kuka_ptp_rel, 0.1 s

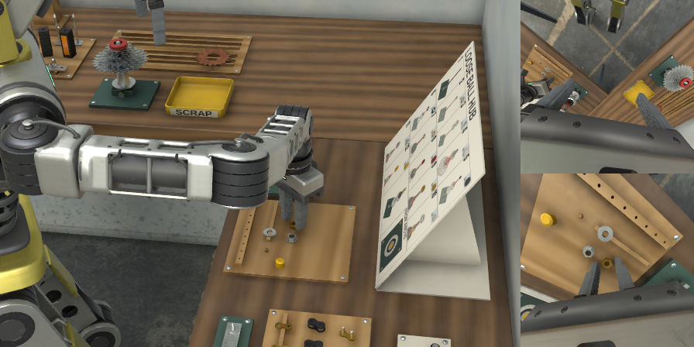R joints 89 34 -107 88 -90 72 -143, 483 -158 21, 0 0 -100, -30 95 0, 28. L joints 131 39 -94 114 128 -97 76, 319 121 324, 0 0 -100, 0 100 0, 110. Torso joints 432. Base. Camera 1 -1300 1046, 28 75 -60, 93 -36 -3

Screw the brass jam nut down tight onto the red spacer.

R: PTP_REL {A1 -0.31, A2 -0.11, A3 -0.12, A4 -0.05, A5 -0.25, A6 -0.29, A7 0.15}
